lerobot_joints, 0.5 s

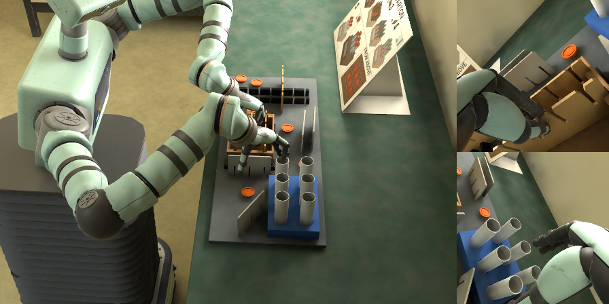R joints 84 85 -44 107 120 -86 41, 534 -259 214, 0 0 -100, 86 51 0, 81, tips 13 -10 103, 18 89 104, 3 90 105. L joints 117 38 -92 112 97 -103 145, 503 0 87, 6 1 -100, -98 -18 -6, 0, tips 13 -33 105, 20 -43 106, 6 -46 105. Torso joints 172. Base. Camera 544 -1227 1146, -6 73 -68, 100 7 -2
{"right_j1.pos": 83.7, "right_j2.pos": 85.1, "right_j3.pos": -43.7, "right_j4.pos": 107.4, "right_j5.pos": 120.5, "right_j6.pos": -86.1, "right_j7.pos": 40.6, "right_grip.pos": 100, "right_thumb_x.pos": 12.8, "right_thumb_y.pos": -10.5, "right_thumb_z.pos": 103.3, "right_index_x.pos": 17.8, "right_index_y.pos": 89.1, "right_index_z.pos": 104.2, "right_middle_x.pos": 3.5, "right_middle_y.pos": 89.7, "right_middle_z.pos": 105.3, "left_j1.pos": 117.3, "left_j2.pos": 38.1, "left_j3.pos": -91.6, "left_j4.pos": 111.8, "left_j5.pos": 96.5, "left_j6.pos": -102.9, "left_j7.pos": 145.4, "left_grip.pos": 0, "left_thumb_x.pos": 12.9, "left_thumb_y.pos": -32.8, "left_thumb_z.pos": 104.8, "left_index_x.pos": 20.2, "left_index_y.pos": -42.9, "left_index_z.pos": 105.7, "left_middle_x.pos": 5.6, "left_middle_y.pos": -46.0, "left_middle_z.pos": 105.0, "t1.pos": 171.9, "forward.pos": 0.0, "left.pos": 0.0, "turn_left.pos": 0.0}

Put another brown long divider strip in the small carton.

{"right_j1.pos": 83.7, "right_j2.pos": 85.1, "right_j3.pos": -43.7, "right_j4.pos": 107.4, "right_j5.pos": 120.5, "right_j6.pos": -86.1, "right_j7.pos": 40.6, "right_grip.pos": 100, "right_thumb_x.pos": 12.6, "right_thumb_y.pos": -10.3, "right_thumb_z.pos": 103.3, "right_index_x.pos": 17.8, "right_index_y.pos": 89.0, "right_index_z.pos": 104.3, "right_middle_x.pos": 3.4, "right_middle_y.pos": 89.6, "right_middle_z.pos": 105.3, "left_j1.pos": 116.6, "left_j2.pos": 37.6, "left_j3.pos": -92.0, "left_j4.pos": 111.8, "left_j5.pos": 95.5, "left_j6.pos": -102.6, "left_j7.pos": 145.9, "left_grip.pos": 0, "left_thumb_x.pos": 15.7, "left_thumb_y.pos": -41.3, "left_thumb_z.pos": 101.7, "left_index_x.pos": 20.0, "left_index_y.pos": -43.4, "left_index_z.pos": 105.2, "left_middle_x.pos": 5.3, "left_middle_y.pos": -43.8, "left_middle_z.pos": 103.8, "t1.pos": 171.9, "forward.pos": 0.1, "left.pos": -0.2, "turn_left.pos": 0.0}
